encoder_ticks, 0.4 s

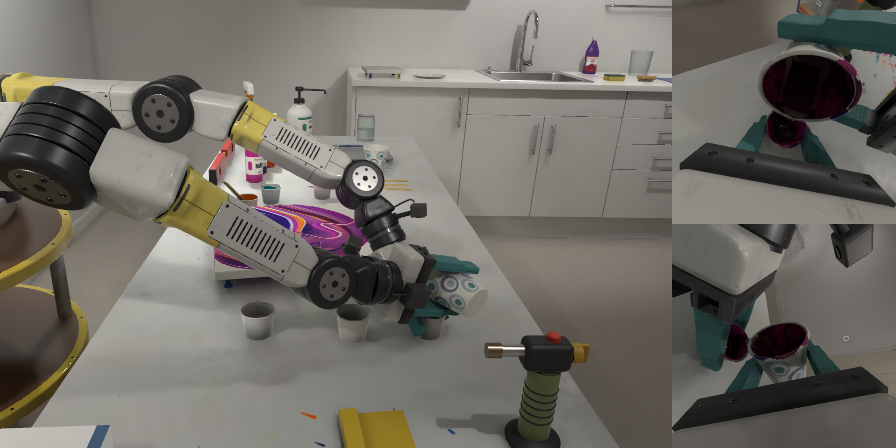R joints 21 77 31 64 116 21 -74, 957 -87 102, 85 44 -29, 31 4 95, 65. L joints -9 84 -10 34 42 37 115, 919 -59 25, 45 -46 -77, -71 -71 0, 53. Camera 732 -889 522, 3 93 -36, 100 -2 2
2293,2920,2405,2774,3368,2283,1201,65,1947,2998,1935,2436,2521,2473,3357,53

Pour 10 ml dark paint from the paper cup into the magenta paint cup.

2307,2942,2441,2731,3154,2248,1467,63,1947,2999,1934,2435,2521,2474,3357,51
